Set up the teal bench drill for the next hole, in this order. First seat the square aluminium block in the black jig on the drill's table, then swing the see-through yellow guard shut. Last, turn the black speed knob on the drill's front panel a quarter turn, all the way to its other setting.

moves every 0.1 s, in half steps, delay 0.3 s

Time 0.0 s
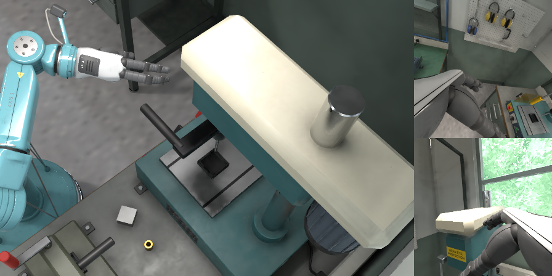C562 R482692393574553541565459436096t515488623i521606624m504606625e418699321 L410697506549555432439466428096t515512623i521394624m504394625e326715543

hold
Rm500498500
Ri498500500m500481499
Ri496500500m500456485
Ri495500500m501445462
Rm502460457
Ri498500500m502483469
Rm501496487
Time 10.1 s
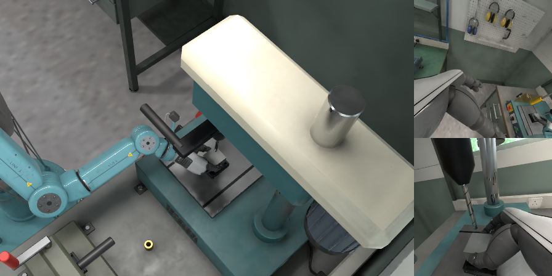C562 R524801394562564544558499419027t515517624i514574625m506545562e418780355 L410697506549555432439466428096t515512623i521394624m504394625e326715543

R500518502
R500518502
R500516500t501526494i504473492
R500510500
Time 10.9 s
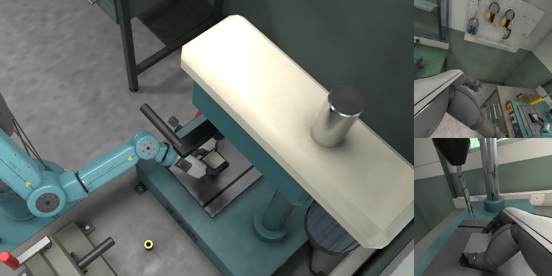C562 R524807394562564545559499420029t515516624i515575625m506545562e416781356 L410697506549555432439466428096t515512623i521394624m504394625e326715543

Rt499500500i500499500
Rt500499500i500501500
Rt500499500i500501500
Rt500498500i500502500
Rt500498500i500502500
Rt499492500i500508500m500499504
Rt500493500i500511500m500499506
Rt500496500i500510500m500500507
Ri500503500m500500506
Ri500499500m500500505
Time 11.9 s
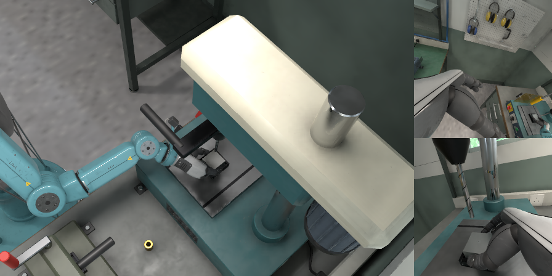C562 R524807394562564545559499420037t515510625i515581626m506544565e416782356 L410697506549555432439466428096t515512623i521394624m504394625e326715543

Ri500498500m500500504
hold
hold
R488488492
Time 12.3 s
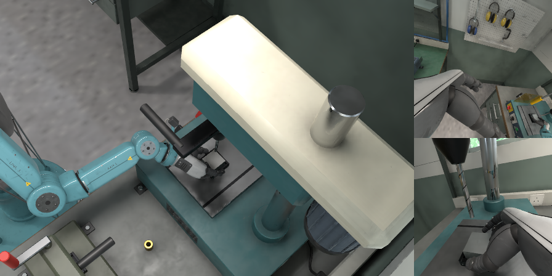C562 R524807394562564545559499420042t515508624i515586626m506544573e416782356 L410697506549555432439466428096t515512623i521394624m504394625e326715543

R476476484498500500500
R466468481490498498500e485492462
R462468487480498498500
R460470505470498498500
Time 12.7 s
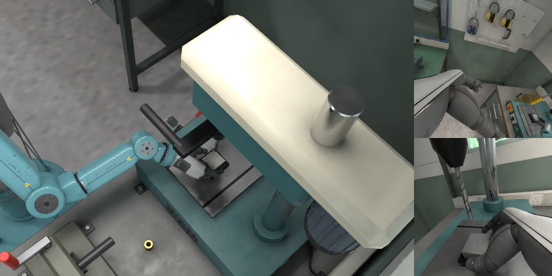C562 R522805392562564545559499420042t515508624i515586626m506544574e415781354 L410697506549555432439466428096t515512623i521394624m504394625e326715543

R460468529464498499500
R463462559462498501500
R471452582462496503500e541498549
R483440592464492507500e557488561
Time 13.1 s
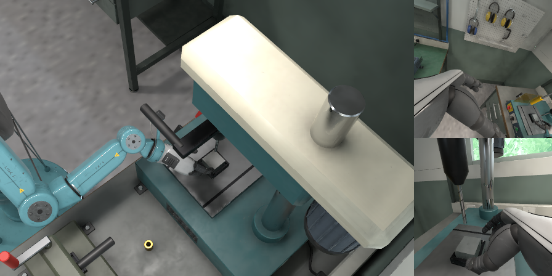C562 R514798393562571533560483422042t515508624i515586626m506544574e413781350 L410697506549555432439466428096t515512623i521394624m504394625e326715543

R491428590466488511500e565480567
R499418584468484513500e569472569
R505414576468480515500
R509410566470478516500
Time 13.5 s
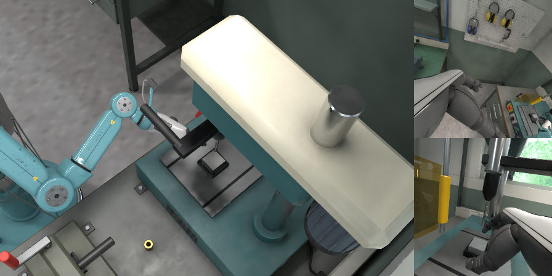C562 R509786410558580516565466432042t515508624i515586626m506544574e424779362 L410697506549555432439466428096t515512623i521394624m504394625e326715543

R511410558472478516500
R515412552472478518500
R519416546472478518500
R521422542474476516500
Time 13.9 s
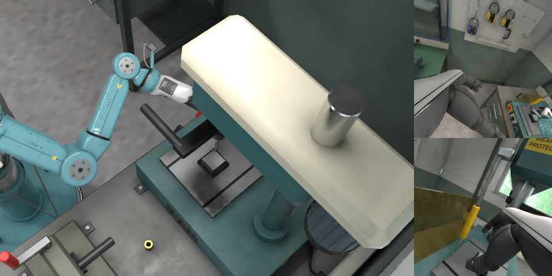C562 R510768423547588504578461451042t515508624i515586626m506544574e437770376 L410697506549555432439466428096t515512623i521394624m504394625e326715543

R523428538474474516500
R523434536474474516500
R525442534476476514500
R525452534476476514500
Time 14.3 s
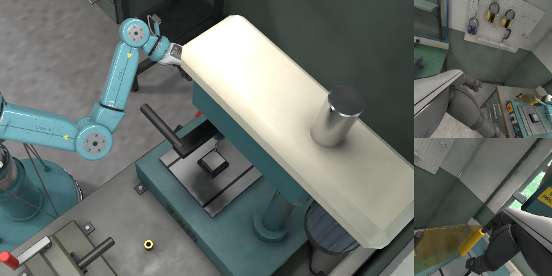C562 R514752432536593493589463473042t515508624i515586626m506544574e446756388 L410697506549555432439466428096t515512623i521394624m504394625e326715543

R527462532474474512500
R525472532472474512500
R526482530474474512500
R524494530474474512500
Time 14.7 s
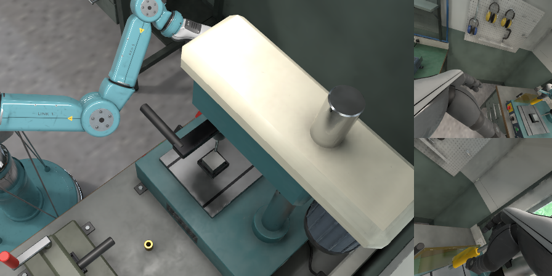C562 R519742439529594480595470496042t515508624i515586626m506544574e451744397 L410697506549555432439466428096t515512623i521394624m504394625e326715543

R524504530472474510500
R523516532472474510500
R523526532472476510500
R521538532472476508500
